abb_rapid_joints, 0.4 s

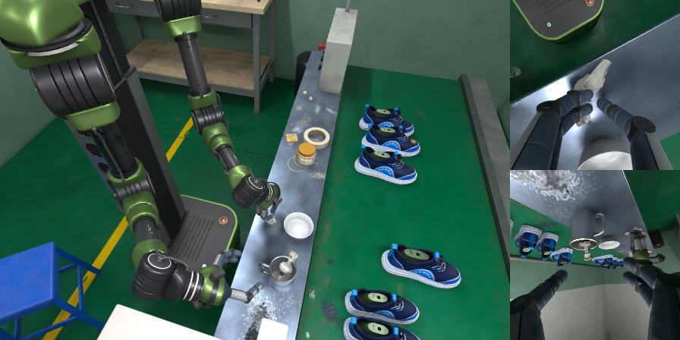R joints 47 -8 120 -128 73 12, 460 -345 937, 47 67 -57, -82 58 0, 79, tips 0 -49 145, 12 48 147, -12 48 146. L joints -48 15 79 -46 -104 -82, 453 -55 769, 6 10 -99, 53 84 12, 5, tips 0 11 145, 12 -11 147, -12 -10 147. Torso joints 606. Camera 573 -612 1680, -19 61 -77, 96 29 -1
T_ROB_R: MoveAbsJ [47.1,-8.0,120.2,-128.5,72.6,12.0], vmax, fine, tool0;
T_ROB_R: g_MoveTo 79.4;
T_ROB_R: Set_thumb [0.0,-48.7,145.3];
T_ROB_R: Set_index [11.5,47.6,146.6];
T_ROB_R: Set_middle [-11.5,47.9,146.3];
T_ROB_L: MoveAbsJ [-48.1,15.4,78.5,-46.5,-104.4,-82.0], vmax, fine, tool0;
T_ROB_L: g_MoveTo 4.5;
T_ROB_L: Set_thumb [0.0,11.3,145.4];
T_ROB_L: Set_index [11.5,-11.1,146.7];
T_ROB_L: Set_middle [-11.5,-9.7,146.5];
Set_torso [605.7];

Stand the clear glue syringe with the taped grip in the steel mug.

T_ROB_R: g_MoveTo 80.1;
T_ROB_R: Set_thumb [0.0,-48.2,145.3];
T_ROB_R: Set_index [11.5,48.0,146.6];
T_ROB_R: Set_middle [-11.5,47.7,146.3];
T_ROB_L: MoveAbsJ [-48.2,15.4,80.0,-46.7,-105.3,-83.0], vmax, fine, tool0;
T_ROB_L: g_MoveTo 6.8;
T_ROB_L: Set_thumb [0.0,11.3,145.8];
T_ROB_L: Set_index [11.5,-14.6,148.7];
T_ROB_L: Set_middle [-11.5,-9.6,146.3];
